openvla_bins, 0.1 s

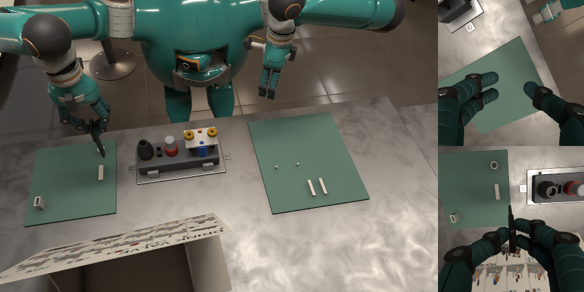R -279 -42 740, -1 57 82, 99 -13 10, 3, tips 0 -9 145, 12 11 146, -12 11 147. L 133 -153 868, 0 57 82, 38 -76 53, 30, tips 0 24 145, 12 -23 146, -12 -23 147. Base. Camera 821, 1 -57 -82

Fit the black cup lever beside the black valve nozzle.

136 125 130 128 128 128 0 128 128 128 128 128 128 128 128 128 128 128 128 128 128 128 61 128 128 128 128 128 128 128 128 128 128 128 128
